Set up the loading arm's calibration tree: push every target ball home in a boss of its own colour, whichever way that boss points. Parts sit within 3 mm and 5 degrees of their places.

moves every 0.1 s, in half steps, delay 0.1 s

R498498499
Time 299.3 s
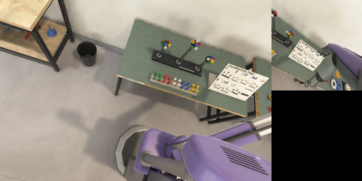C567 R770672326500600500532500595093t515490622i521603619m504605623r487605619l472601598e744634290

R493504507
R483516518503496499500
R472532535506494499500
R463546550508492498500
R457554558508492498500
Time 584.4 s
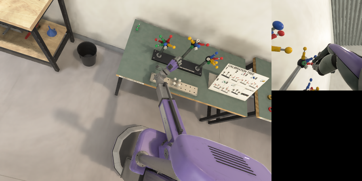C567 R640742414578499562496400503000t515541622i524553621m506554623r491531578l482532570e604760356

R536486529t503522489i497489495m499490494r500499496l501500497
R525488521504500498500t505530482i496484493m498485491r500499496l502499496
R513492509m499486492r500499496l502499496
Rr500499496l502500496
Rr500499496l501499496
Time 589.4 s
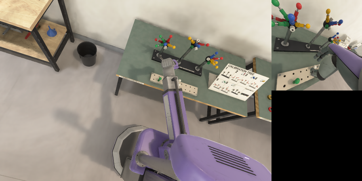C567 R618751393506600505583492556033t515524622i524572623m506571623r491531579l482533570e595704347

R497500493493500510500
hold
R501498498499500502500
R501498498
hold
hold
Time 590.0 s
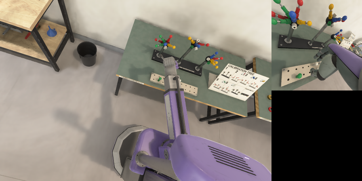C567 R616751392500600501583499556033t515524622i524572623m506571623r491531579l482533570e597702348

R502510497
R502522494500502500500
R500536493
R499546490500502500500
R498556489499502502500
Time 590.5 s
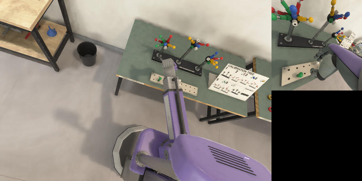C567 R616757392500600500584499555033t515524622i524572623m506571623r491531579l482533570e597706348

R498562489499504502500
R498564489
R498566489500502500500
R499564490500504500500
R499562490
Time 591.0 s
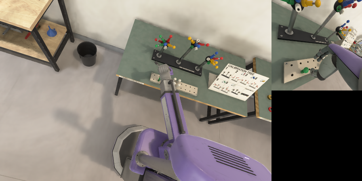C567 R615774389500600500585500553033t515524622i524572623m506571623r491531579l482533570e596719346

R499558490
R500552493500502500500
R501542496
R502534497
R502528497
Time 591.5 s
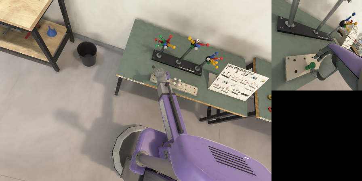C567 R615788388500600500586500551033t515524622i524572623m506571623r491531579l482533570e595732346

R502522497
R501512498
hold
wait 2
R501496498t500505499i500499500m500497500
Rt500506499i500498500m500496500
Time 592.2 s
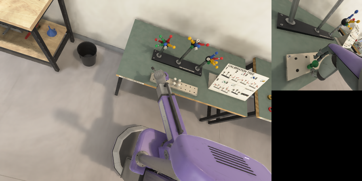C567 R615792388500600500586500551033t515524622i524572623m506571623r491531579l482533570e595736346

Rt500506500m500496500
Ri500497500m500496500
Rt500503500m500496500
Rt500504500i500498500m500496500
Rt500499500i500498500m500498500
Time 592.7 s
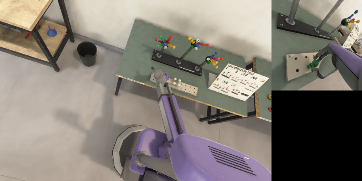C567 R615792387500600500586500551022t515530622i524569623m506566623r491531579l482533570e595736346

Rt500499500m500501500
Ri500498501
Ri500498501
Ri500496500
Ri500493499
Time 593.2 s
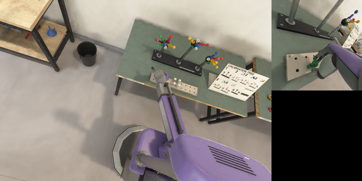C567 R615792388500600500586500551022t515529622i524566623m506566623r491531579l482533570e595736346

Ri500493499
Rt501512496i499494499m500494498r500500498l501500499
Rt503524491i498491498m500489496r500499496l501499496
Rt505532486i497488497m499486494
Ri497486496r500499496l501499496
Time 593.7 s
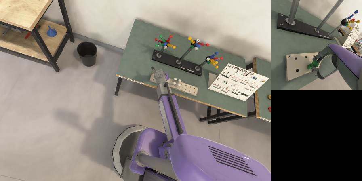C567 R615792388500600500586500551017t514530622i524562623m506563622r491531577l482532569e595736346

Rt504524491i498488497m499491496r500499496l501499496
Rt504523491i498488497r500499496
R503492499r500499496l501500496
R501484498r500499496l501500496
R501476498
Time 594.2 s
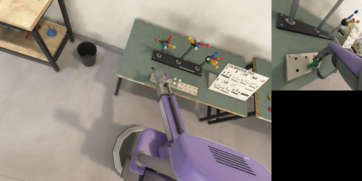C567 R615791388500600500586500551016t514531622i524562623m505563622r492530572l483531563e595735346

R501470498r500499496l500500497
R501466498
R502462501r500500496l500500498
R501450503
R502436504
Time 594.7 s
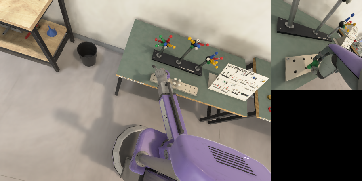C567 R615784388500600500586500551016t514531622i524562623m505563622r492528567l483531558e595729346

R505424503503500499500r500500497
R507420504506500494500t505525490i497487496m500490496
R510430507513500487500t505528488i497485496m500488495
R512448510520500480500t505530486i497483495m500487495
R516466513524500475500t505531485i497482494m500486494
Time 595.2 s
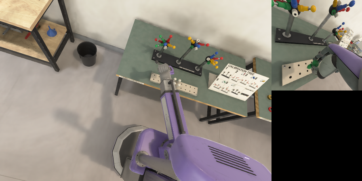C567 R616766389504600504586494551016t515532622i524563623m506563622r492528565l483531557e595716345

R516478513526500474500
R516482513526500474500
R516484513526500474500
R516486513528500473500
R516486513528498473500
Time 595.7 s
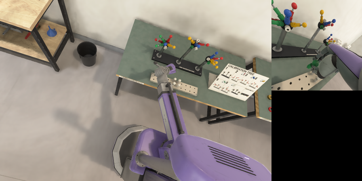C567 R621759394526593526581465546016t515532622i524563623m506563622r492528565l483531557e591720340

R518486512528498473500
R520486513528500473500
R517486514528500473500
R517486514526500474500
R519488515526500474500
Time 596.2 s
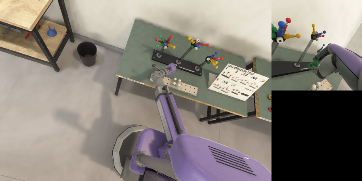C567 R625755399547575547569436535016t515532622i524563623m506563622r492528565l483531557e589730338

R519488515528500473500t505528487i497483495m499487494
R519488515528500473500t505531485i496482494m499485493
R519488515526500474500
R519488515526500474500
R519488515528500473500t504523490i498485496m501490496r500500498
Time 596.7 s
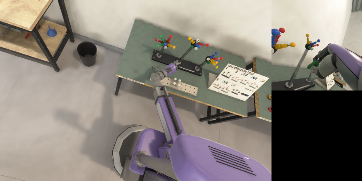C567 R630751403561550561551416517015t515532622i523563623m505562622r492528565l483531557e591743341

R522488514528500473500t504525489m501489495
R521488516528500473500t504528487i498483495m500487494
R521486516526500474500t504531485i497481494m499486493
R521488516526500474500
R521488516526500474500t503527488i497483495m500488495
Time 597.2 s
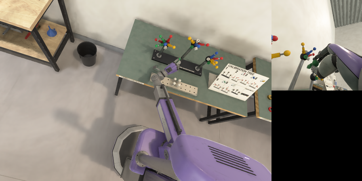C567 R635747408570518570529404495015t516532622i524563623m505562622r492528564l483531556e597756349

R521488516528500473500t502523490i497486496m501490496
R524488518526500474500t502522491i498487496m501491496
R526488522525500476500t502525489i497485495m500489495
R530486527522500478500t503528487i497483495m500487494
R536484533517500482500t502522491i498487496m500490496
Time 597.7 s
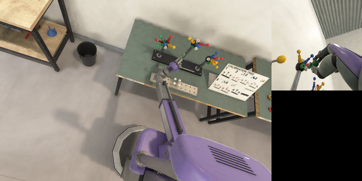C567 R640743413570485570507404473016t515532622i524563623m506563622r492528564l483531556e606767360

R537484531512500489500
R530486524506500494500
R517490514
R509494504
hold
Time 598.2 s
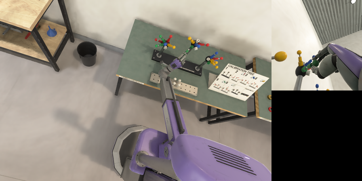C567 R648739421568473568498406465016t515532621i525563623m506563622r492528564l483531556e616769371

hold
hold
R503498502499502502500
R508496506
R512496508501502503500
R510496507
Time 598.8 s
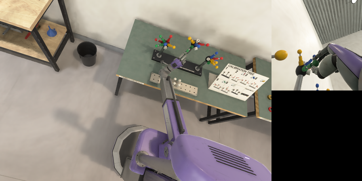C567 R649739421569474568498406465016t515532621i525562623m506563622r492528564l483531556e616769372

R508496506
R507494504
R507494504
R505496503
R508496503
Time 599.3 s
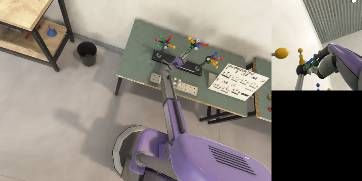C567 R651739424569474567499406465016t515532621i525562623m506563622r492528564l483531556e617768374

R508496503
hold
hold
hold
R504496501
R508494503
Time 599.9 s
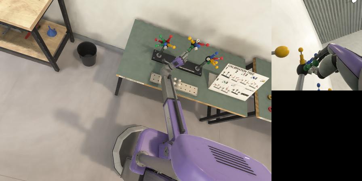C567 R652738424569474567499406465016t515532622i525562623m506563622r492528564l483531556e618768375

R510494507
R510494507
R510496507t504522492i497487497
R507496504
R507496504t504523491i497486496m499489495
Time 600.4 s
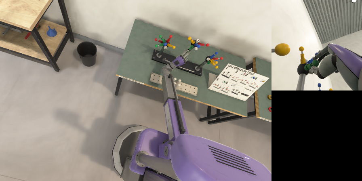C567 R654738426569474567499406465016t515532621i525562623m506563622r492528564l483531556e620768377

Rt504526488i497484495m499487494
R507496504t505530486i496483495m499486494
Rt505531485m500486493
hold
Rt506531485
R504498501
R503498499
R501500498
R501500496
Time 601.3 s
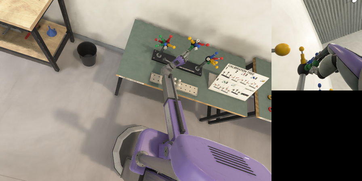C567 R653737426569474567499406465015t514532622i523562623m506562621r492528564l483531556e620767377

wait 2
Rt503517494i499491498m500493497r500500499
Rt499500500i501500500m499500500r500501500
Rt500499500i500501500m500501500r499500500
Rr500500499
Rt500499500i499500500m501500500r500500499
Ri499500500m500501500
Rt500495500i499505500m500505500r500500501l500500501
Rt500493500i499510500m500510500r500500505l500500502
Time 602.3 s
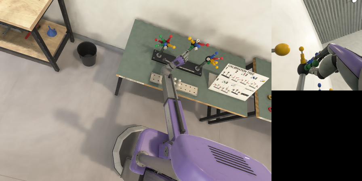C567 R653738426569474567499406465021t514529622i524565623m506565622r492529564l483531557e620768377

Rt501494500i500512500r499501509l500500508
Rt501497500i501504500m500505501l500499508
Rt501500500i501499500m500500501r499502508l499501510
Rm500498501r500501503l500500505
R497500493m500497500r500501503
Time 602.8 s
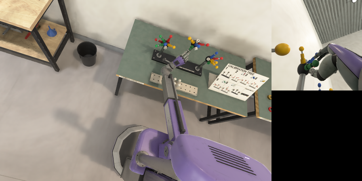C567 R653738426569474567499406465036t515523622i524574624m506574623r491530574l483530565e620768377

R490502486r500501502l500501502
R481504478
R477506473
R477508473l500501502
R479508477
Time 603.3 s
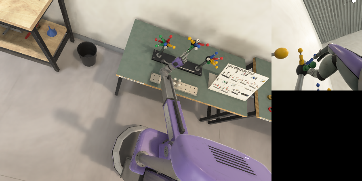C567 R650739423569474567499406465033t515523622i524572623m506571623r491531578l482532569e617768373

R485504483
hold
R501498496
hold
hold
R503500495496500502500
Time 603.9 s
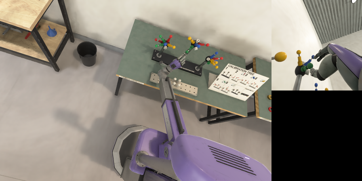C567 R647740419569474567499406465033t515523622i524572623m506571623r491531579l482532570e614770370

R503502492493500507500
R506504487490500512500
R507508486485500516500
R509510479480500520500
R509512475476500525500
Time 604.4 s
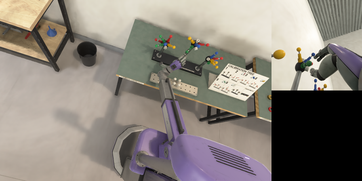C567 R648742418571485569506404472033t515523622i524572623m506571623r491531579l482532570e612767365

R512514474475500527500
R512516474474502528500
R514516476474502528500
R514514476472500527500
R513514477472500527500
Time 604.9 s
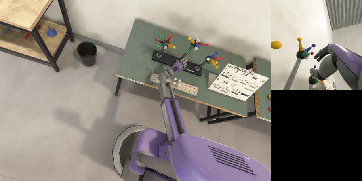C567 R650748412571516568529404493033t515523622i524572623m506571623r491531579l482532570e609757353

R513516477474500528500
R513516477474500528500
R513514477474500528500
R514516476472500527500
R515516477472500527500
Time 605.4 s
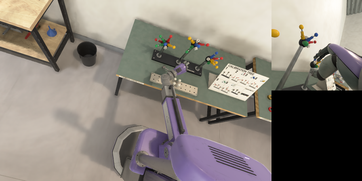C567 R653753406563549561551415515033t515523622i524572623m506571623r491531579l482532570e609745345

R514516478472500527500
R514516478474500528500
R517518478474500528500
R517516478474502528500
R516516479472500527500
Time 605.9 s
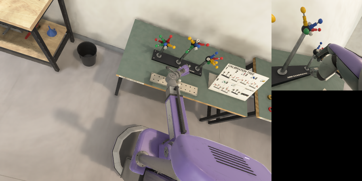C567 R657759400547575546570436533033t515523622i524572623m506571623r491531579l482532570e614734340

R516516479472500527500
R516516479474500528500
R514518478475500527500
R516518479474500526500
R516520479472500527500
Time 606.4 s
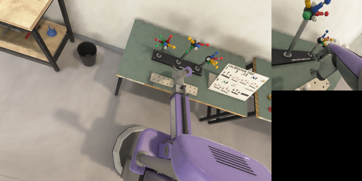C567 R660765395526593526582464545033t515523622i524572623m506571623r491531579l482532570e622725341

R515524481474500528500
R515530481475500527500
R510542481478500522500
R508554481485500516500
R504560483491500511500
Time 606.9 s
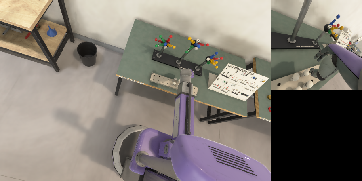C567 R662773389504600505587494550033t515523622i524572623m506571623r491531579l482532570e632722345

R500560488
R499550494
R499540497
R501532498
R503526499
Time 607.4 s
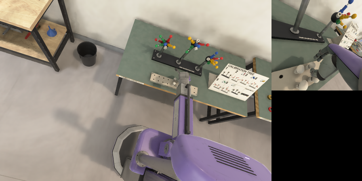C567 R662788387499600501587500550033t515523622i524572623m506571623r491531579l482532570e634732345

R501516498
hold
hold
hold
Rt500504500i500492500m500496500
R500496500t500505500i500491499m500495500
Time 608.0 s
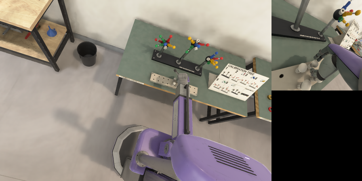C567 R662792387499600501587500550033t515523622i524572623m506571623r491531579l482532570e634735346

Rt500505500i500491499m500495500
Rt500505500i500493499m500495500
Rt500505500m500495500
Rt500499500i500501500m500495500
Rt500499499m500497500
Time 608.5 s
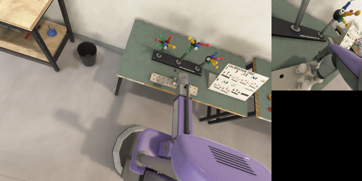C567 R662791387499600501587500550020t515528623i524563623m506564623r491531579l482532570e634735346

Rt501514496i498494499m500495498r500499498l500500499
Rt503527490i498487497m499490495r500499496l501499497
Rt502523492i498489497m499492496l502499496
Rt502523491i498489497m499490495r500499496l502500496
Rt503524491i498488497r500499496l502500496
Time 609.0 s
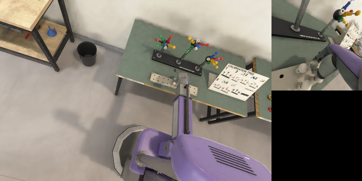C567 R662791387499600501587500550017t515530622i524562623m506562623r491531576l483531567e634735346

Rr500499496l501499496
Rt503523491m500489496r500499496l501499496
Rr500499496l500499496
hold
Rr500499496l500500498
Rm500490495r500499496l500501498
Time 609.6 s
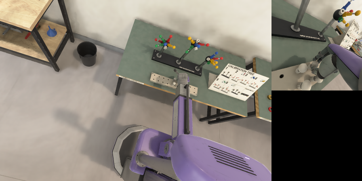C567 R662791387499600501587500550017t515530622i524561623m505562623r492528569l484530559e634735346

hold
Rr500500496l500501498
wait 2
R501488498
R501480498r500501498
R501474498
R501472498
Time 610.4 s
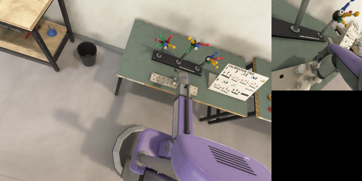C567 R662789387499600501587500550017t515530622i524561623m505562622r492528565l483531556e634734346

R501466498
R502458501
R502446501
R503434502
R505426503502500497500
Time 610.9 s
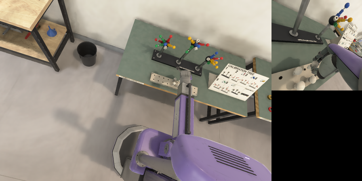C567 R662780387499600501587500550017t515530622i524561623m505562622r492529564l483531556e634726346

R507422507503498492500
R515426517505496484500t503527489i498487496m500489495
R525436524511496476500t504530486i497485495m500487494
R532446528514494471500t504533484i497483494m500485493
R533452526515492469500t504532485
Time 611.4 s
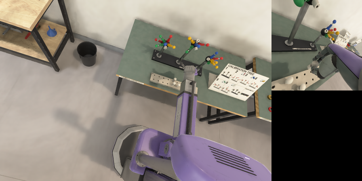C567 R666761391510599505585489551016t515530622i524561623m506562622r492529564l483531556e633713347

R535458528516492468500
R533462529518494466500
R533464529518494466500
R535462528516492468500
R535462528516492468500
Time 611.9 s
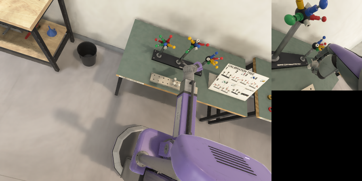C567 R675750399536591519575459553016t514530622i525561622m507562622r492529564l483531556e633714347

R536462529518492466500
R536462529518494466500
R536464529516494468500t506532485
R540468531515494469500
R542476530514492471500
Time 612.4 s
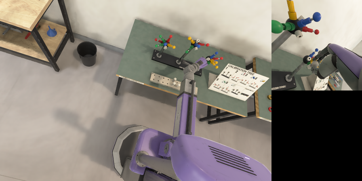C567 R685740407558574534556433549016t514530622i525561622m507562622r492529564l483531556e636718350

R545492530511494476500
R545504527509496482500
R536510521
R524512511
R512506503
